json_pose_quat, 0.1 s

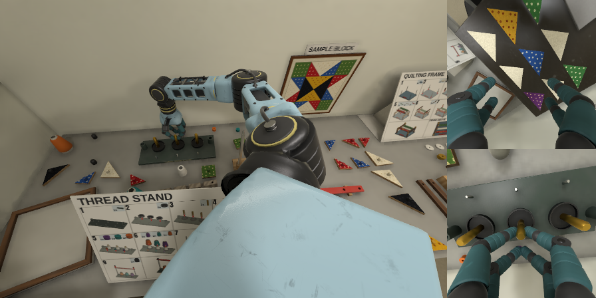R 502 -441 69, 0 0 -100, 90 44 0, 7, tips 18 -12 130, 19 11 130, -19 4 130, -19 -6 130. L 434 316 313, 0 0 -100, 13 99 0, 80, tips 18 48 131, 19 -48 131, -19 -49 131, -19 48 131. Base. Head -64 52. Camera 87 -67 633, 27 -55 -79, -90 -44 0
{"right": {"position": [0.502, -0.441, 0.069], "rotation": [0.002, -0.530, -0.848, -0.002], "gripper": 0.007, "thumb": [0.018, -0.012, 0.130], "index": [0.019, 0.011, 0.130], "middle": [-0.019, 0.004, 0.130], "ring": [-0.019, -0.006, 0.130]}, "left": {"position": [0.434, 0.316, 0.313], "rotation": [0.001, 0.063, 0.998, -0.001], "gripper": 0.080, "thumb": [0.018, 0.048, 0.131], "index": [0.019, -0.048, 0.131], "middle": [-0.019, -0.049, 0.131], "ring": [-0.019, 0.048, 0.131]}, "base": [0.000, 0.000, 0.000], "head": [-1.111, 0.910]}

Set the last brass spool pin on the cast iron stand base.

{"right": {"position": [0.497, -0.443, 0.068], "rotation": [0.002, -0.626, -0.779, -0.002], "gripper": 0.000, "thumb": [0.018, 0.004, 0.123], "index": [0.019, -0.017, 0.113], "middle": [-0.019, -0.021, 0.114], "ring": [-0.019, 0.019, 0.114]}, "left": {"gripper": 0.081, "middle": [-0.019, -0.048, 0.131]}}
